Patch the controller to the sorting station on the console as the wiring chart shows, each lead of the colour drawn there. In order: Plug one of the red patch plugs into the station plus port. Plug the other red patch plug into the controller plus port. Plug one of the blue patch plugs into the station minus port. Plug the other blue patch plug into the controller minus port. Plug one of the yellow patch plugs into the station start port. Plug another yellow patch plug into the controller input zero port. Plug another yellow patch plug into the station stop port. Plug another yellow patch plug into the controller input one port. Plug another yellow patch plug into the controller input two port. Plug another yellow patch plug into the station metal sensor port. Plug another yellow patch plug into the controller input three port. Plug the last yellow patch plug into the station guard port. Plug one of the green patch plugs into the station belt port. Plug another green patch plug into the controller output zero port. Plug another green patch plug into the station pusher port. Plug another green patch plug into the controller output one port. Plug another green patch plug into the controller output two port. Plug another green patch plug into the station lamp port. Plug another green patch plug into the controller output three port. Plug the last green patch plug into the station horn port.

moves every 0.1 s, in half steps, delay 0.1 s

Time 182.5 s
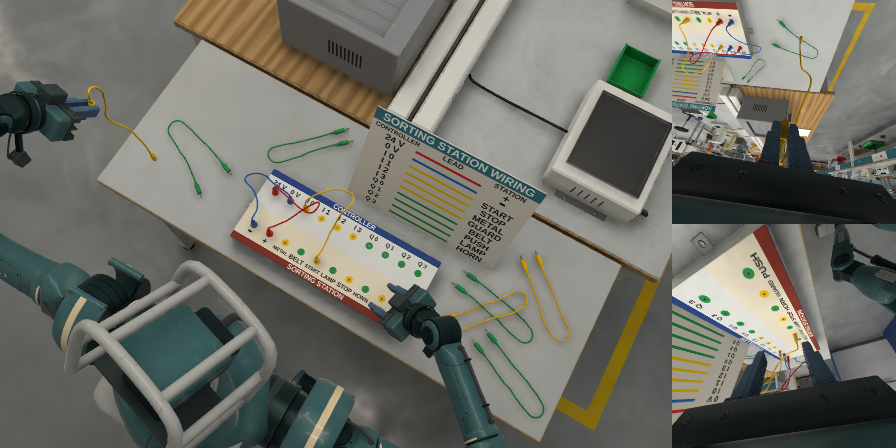C574 R527832305454577545430500429050e568777209 L389755381541579546426500567010e327769325

L503500499
hold
L506500496
L507500494
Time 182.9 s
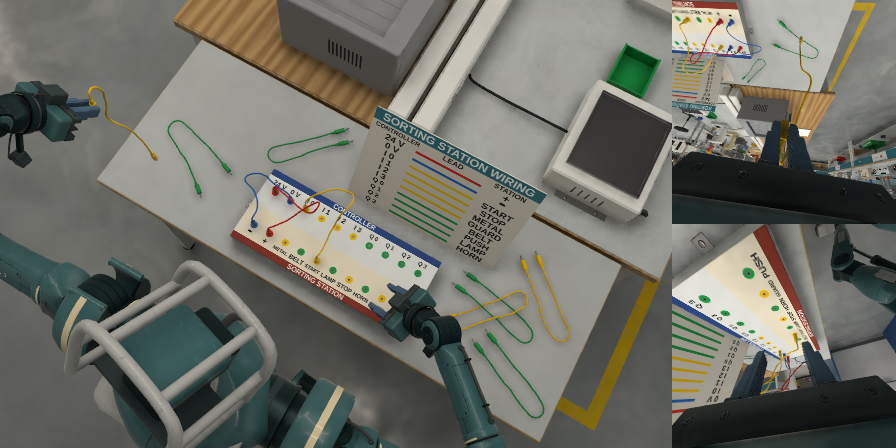C574 R527832305454577545430500429050e568777209 L389755381541579546426500567010e327769326

L510498491
L514498490499502502500
L518498486
L522498481
